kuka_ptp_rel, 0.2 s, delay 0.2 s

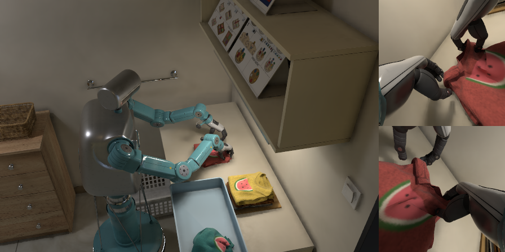R joints 64 4 -56 64 27 -63 29, 637 2 18, 1 1 -100, 94 34 1, 3, tips 16 40 122, 21 58 124, 4 60 124. L joints 51 14 -29 83 25 -77 9, 630 139 54, 2 0 -100, -95 32 -2, 33, tips 15 -23 124, 21 -71 125, 4 -71 125. Torso joints 263. Base. Camera 177 -1434 1378, 14 79 -60, 98 -20 -3

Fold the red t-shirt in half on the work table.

R: GRIP(0.0)
L: PTP_REL {A1 -0.21, A2 -0.94, A3 -0.49, A4 -0.33, A5 -1.67, A6 0.35, A7 1.61}
L: GRIP(50.4)
L: SET_index({index_x 0.0, index_y 1.0, index_z 0.0})
